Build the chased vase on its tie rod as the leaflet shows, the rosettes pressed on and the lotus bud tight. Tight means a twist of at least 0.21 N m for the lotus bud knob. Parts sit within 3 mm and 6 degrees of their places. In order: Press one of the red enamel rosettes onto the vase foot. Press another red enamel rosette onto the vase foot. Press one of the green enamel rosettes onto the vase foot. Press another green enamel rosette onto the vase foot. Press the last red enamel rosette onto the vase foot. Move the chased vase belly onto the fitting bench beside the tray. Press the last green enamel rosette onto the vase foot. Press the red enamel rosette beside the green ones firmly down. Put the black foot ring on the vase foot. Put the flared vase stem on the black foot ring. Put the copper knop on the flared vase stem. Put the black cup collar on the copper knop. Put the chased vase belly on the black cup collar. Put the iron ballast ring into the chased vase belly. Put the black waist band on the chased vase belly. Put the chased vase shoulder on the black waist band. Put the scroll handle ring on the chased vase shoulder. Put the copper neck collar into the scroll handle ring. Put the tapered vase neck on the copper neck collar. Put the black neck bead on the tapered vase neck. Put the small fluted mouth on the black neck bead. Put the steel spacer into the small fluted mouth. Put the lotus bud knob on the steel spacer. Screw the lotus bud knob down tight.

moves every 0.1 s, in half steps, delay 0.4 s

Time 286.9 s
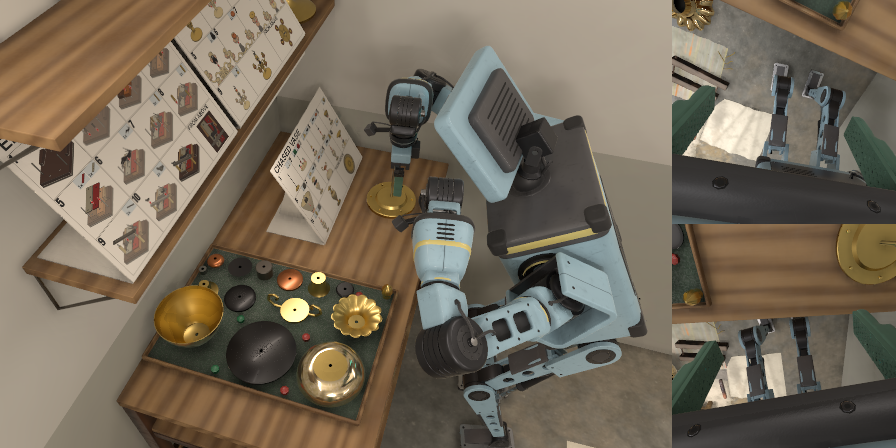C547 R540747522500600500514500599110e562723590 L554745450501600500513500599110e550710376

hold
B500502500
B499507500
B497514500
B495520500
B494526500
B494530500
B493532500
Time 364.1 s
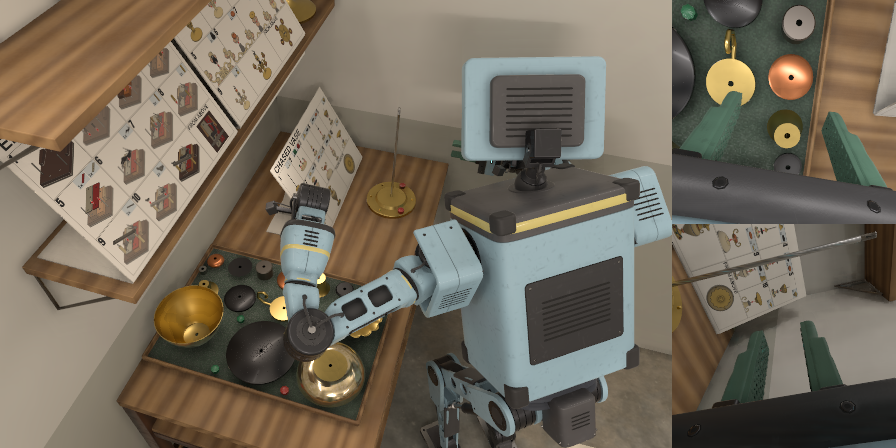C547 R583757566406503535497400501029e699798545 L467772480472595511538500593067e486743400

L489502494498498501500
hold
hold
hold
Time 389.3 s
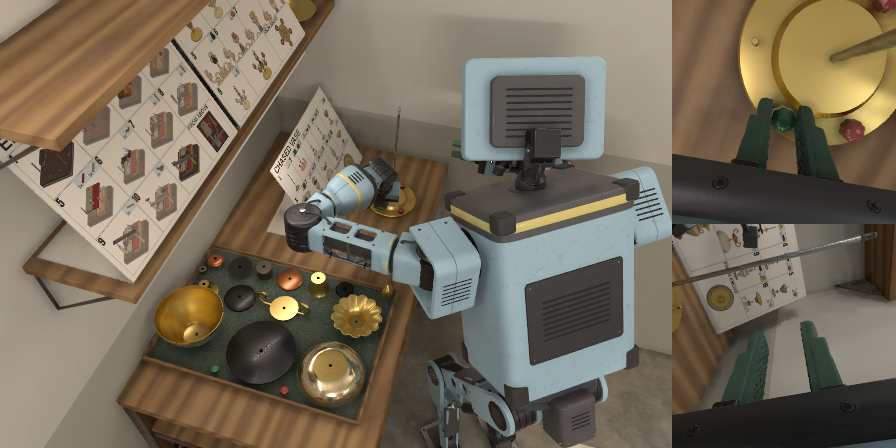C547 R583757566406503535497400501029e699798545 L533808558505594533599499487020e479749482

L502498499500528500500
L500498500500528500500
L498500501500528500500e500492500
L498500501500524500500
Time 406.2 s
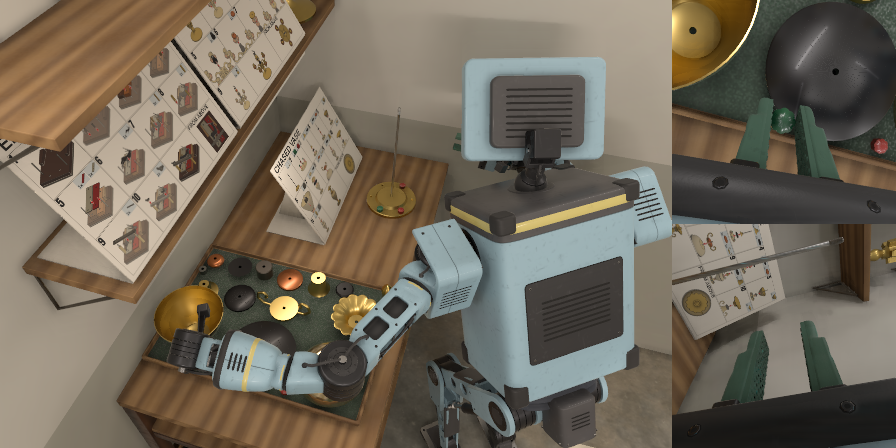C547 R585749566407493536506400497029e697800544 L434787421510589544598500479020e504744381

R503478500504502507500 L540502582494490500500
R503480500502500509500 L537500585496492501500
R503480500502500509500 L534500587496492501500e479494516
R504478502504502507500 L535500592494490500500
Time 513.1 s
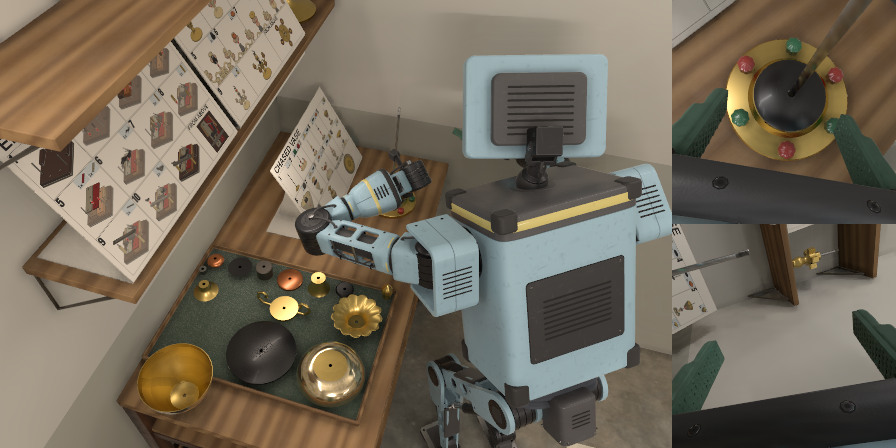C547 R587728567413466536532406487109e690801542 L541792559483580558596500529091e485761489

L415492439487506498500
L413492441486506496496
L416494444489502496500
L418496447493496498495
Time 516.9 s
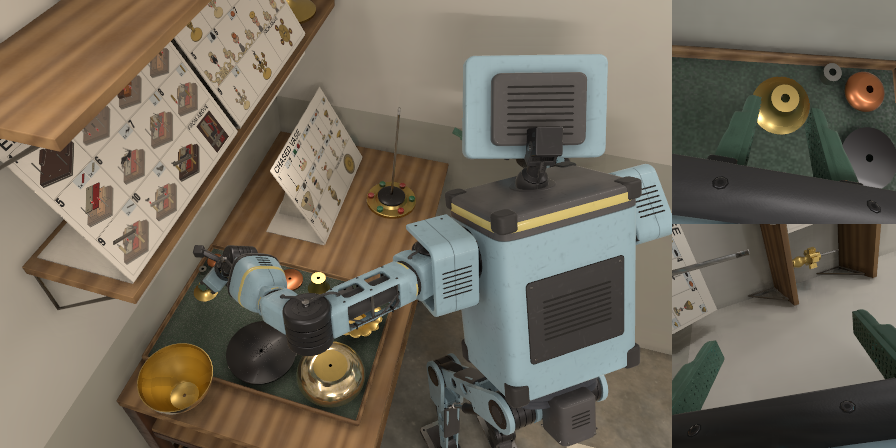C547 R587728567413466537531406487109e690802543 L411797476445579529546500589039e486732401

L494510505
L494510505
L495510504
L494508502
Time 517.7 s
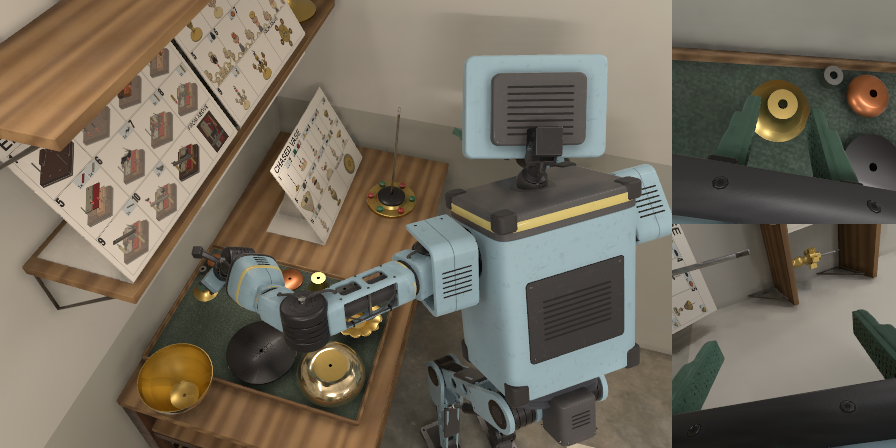C547 R587729567413466537531406487109e690802543 L409801478445579529547500589039e484733404

L494508502
L494508502500500500500
L493510504
L493510504
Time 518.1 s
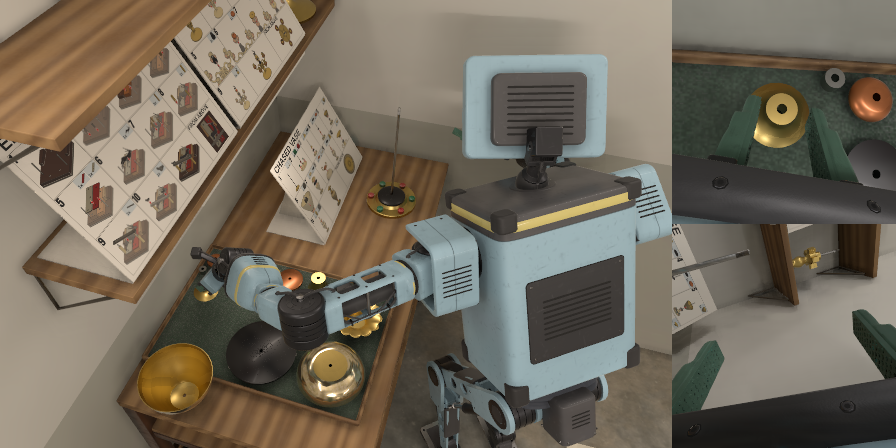C547 R587729567413466537531406487109e690802543 L407803479445578529546500589039e483734406

L494508502
L496506501
L496504501
hold
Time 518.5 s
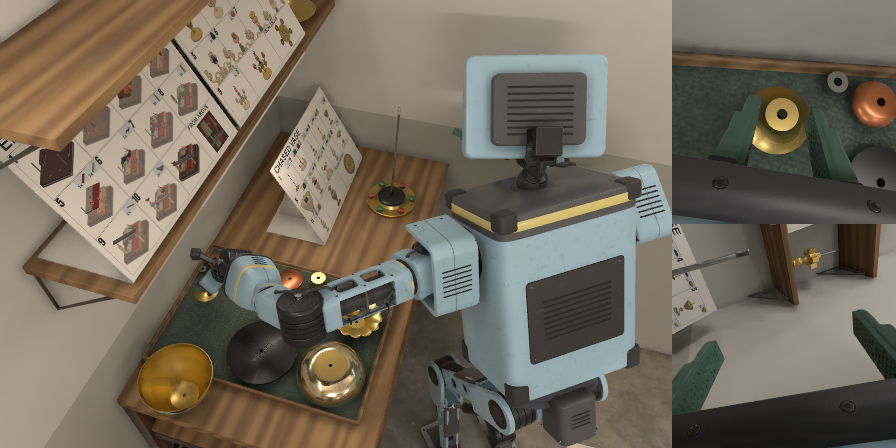C547 R587728567413466537531406487109e690802543 L406805480445578529546500589039e482734408

hold
hold
L500500500500500500461
hold
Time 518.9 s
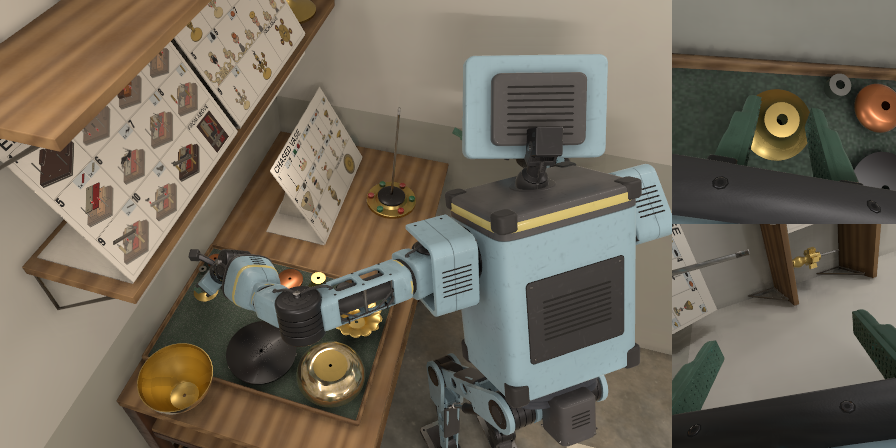C547 R587728567413466537531406487109e690802543 L405806480445578529546500589039e481735408

hold
hold
hold
hold
L500494500
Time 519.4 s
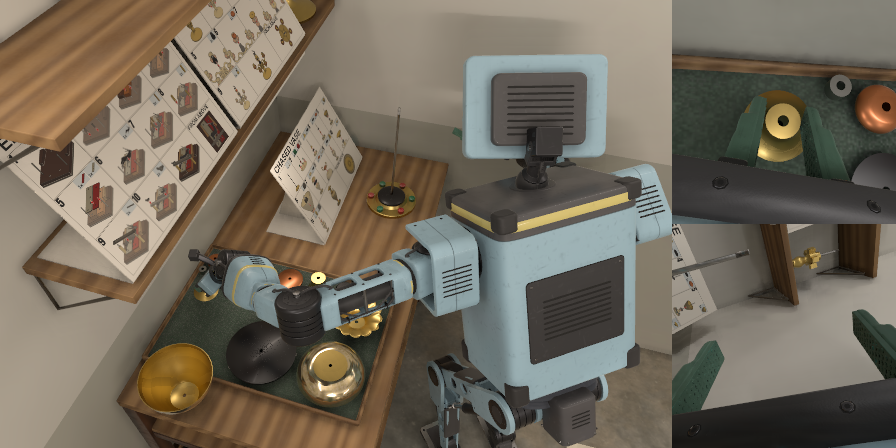C547 R587728567413466537531406487109e690802543 L405806480445578529546500589030e481735408

L502488499
L503480500
L503474500
L506468500
L507466499
L513466499e508500485
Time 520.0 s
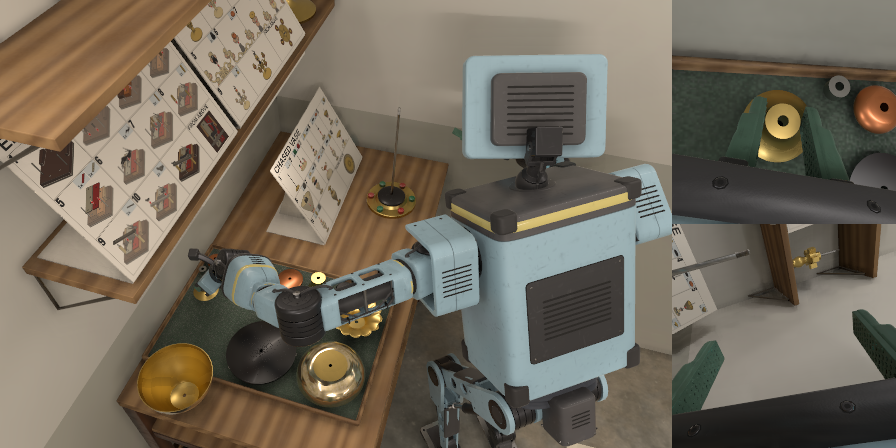C547 R587729567413466537531406487109e690802543 L405804480445578529546500589030e481734408

L514468498
L514470498
L514476501
L511484501
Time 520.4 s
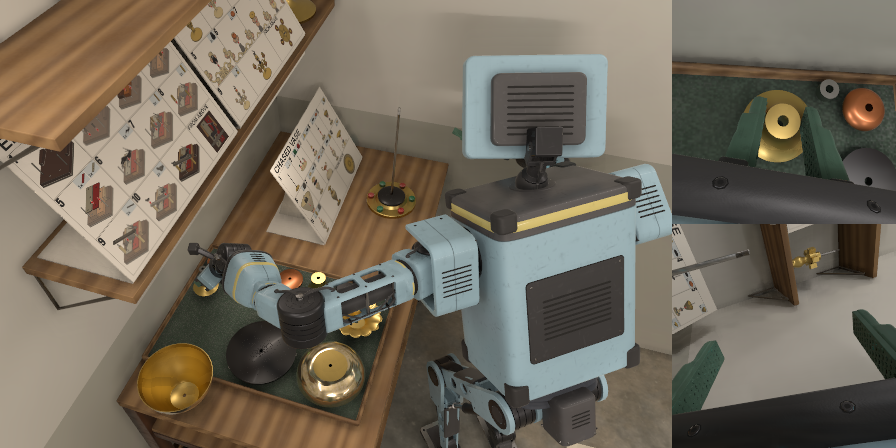C547 R587728567413466537531406487109e690801543 L407798480445578529546500589030e483733405

L506488500
L503494500
hold
hold
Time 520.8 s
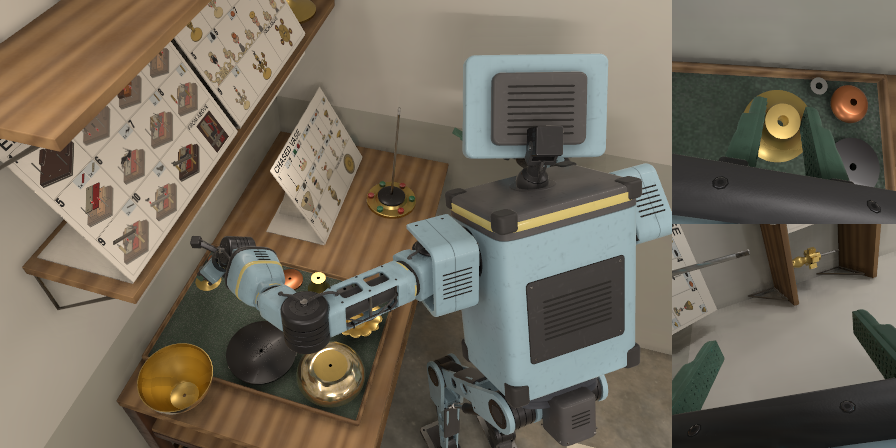C547 R587729567413466537531406487109e690801542 L410792480445578529546500589030e485732403

hold
L512494505500504500500
L526488509500508500500
L544480514500514500500
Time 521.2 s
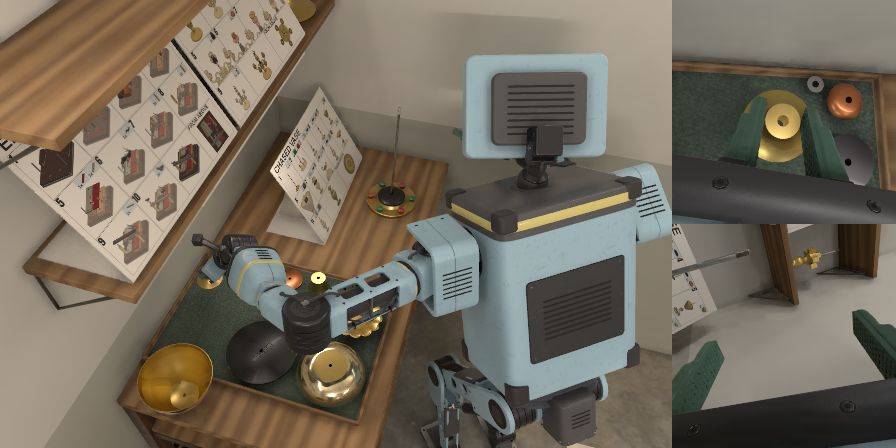C547 R587729567413466537531406487109e690801542 L410791480445578529546500589030e485732402

L558472518500520500500
L571464523500524500500
L579460526500524500500e519496476
L583458531500526500500
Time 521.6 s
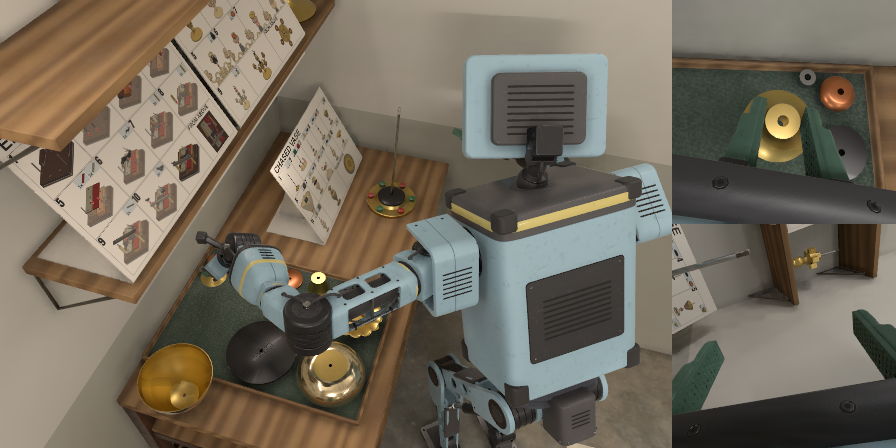C547 R587729567413466537531406487109e690801542 L416789482446578532551500586030e486731400

L582458532499528498500
L579458532499528498500
L577456536502528499500e506502495
L574454539502526499500
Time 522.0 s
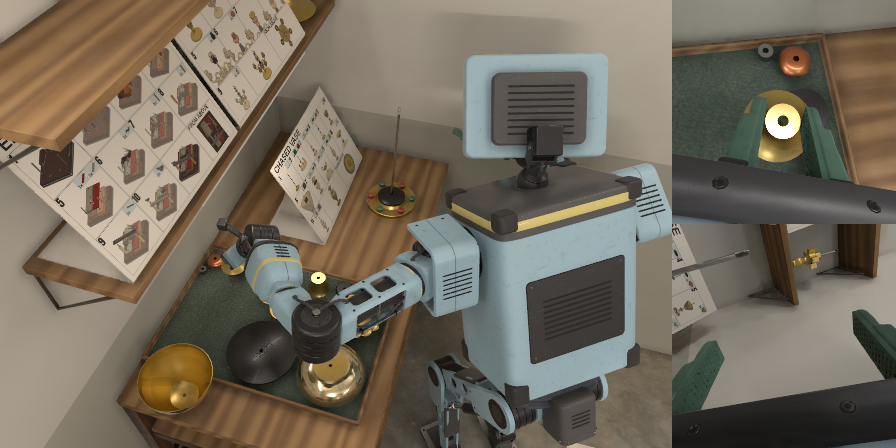C547 R587728567413466536532406487109e690801542 L432780488453578541566500575030e490729395

L571454539500524500500
L568452538500522500500
L565450541500522500500
L564448545500522500500e474514531
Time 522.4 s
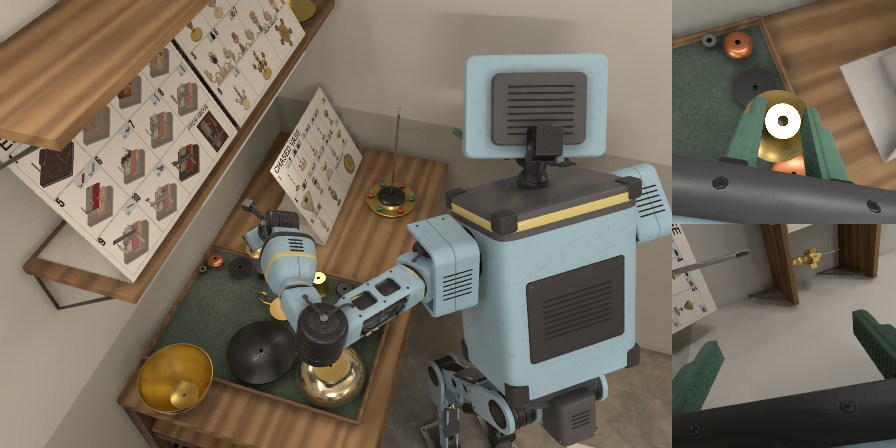C547 R587729567413466537531406487109e690802543 L449771495463578550580500560030e492729394

L562450546502522499500
L561448548502520499500
L562446549500520500500
L563444551500522500500
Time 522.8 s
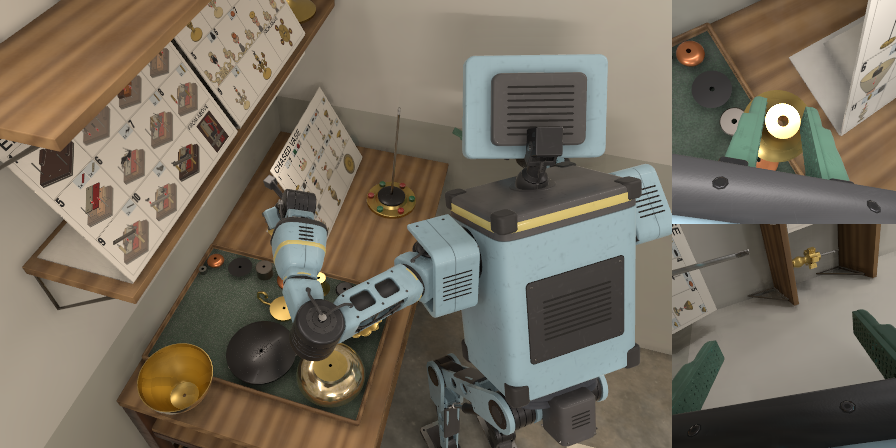C547 R587728567413466537531406487109e690802543 L464760504471579555589500546030e488730398

L562444549500522500500
L562444549500520500500
L564446548500520500500
L564448548500518500500
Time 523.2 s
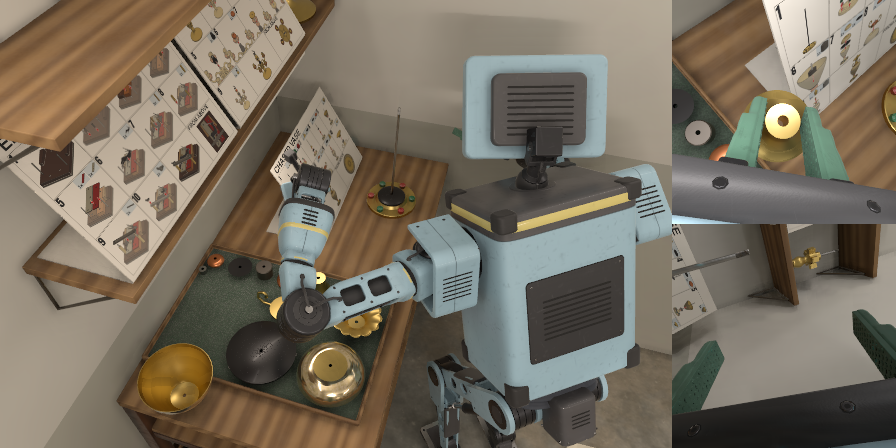C547 R587728567413466537531406487109e690802543 L477748515481579559595500531030e480733411

L565448547502516499500e480506611
L567444545502514499500
Re502498499 L567442543500512500500e500484615
L570440543500512500500
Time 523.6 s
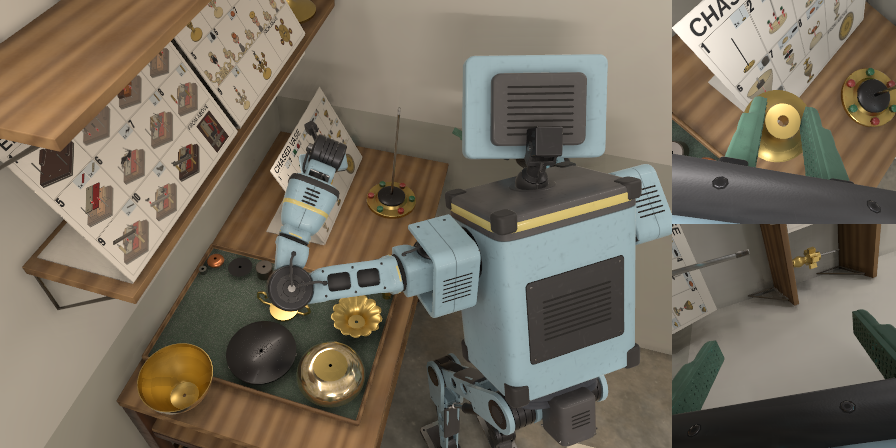C547 R587728567413466537531406487109e690802543 L491736525490579561599500517030e473737433

Re500500503 L570438543500512500500e518458599
L571442541500510500500e522446579
L571448541501510502500e526440563
L569458546503512500500
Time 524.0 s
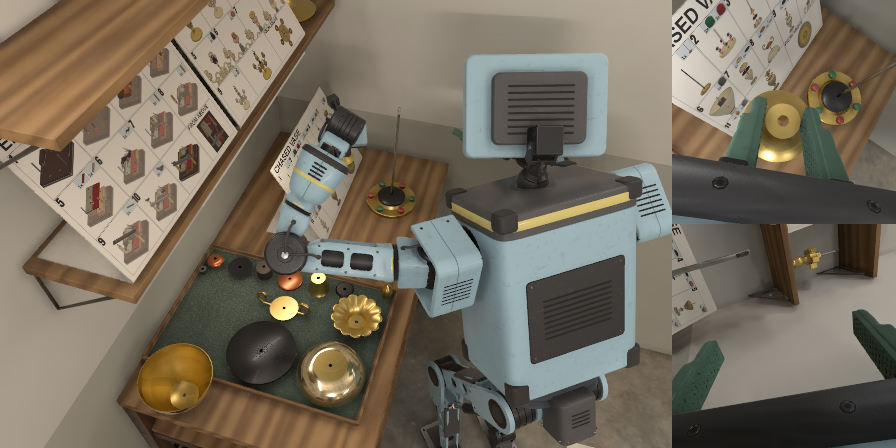C547 R587729567413466537531406487109e690801542 L504726533495579562600500508030e472736452

L565466549502510499500
L562478555500508500500e534470563
L558488560
L555496569
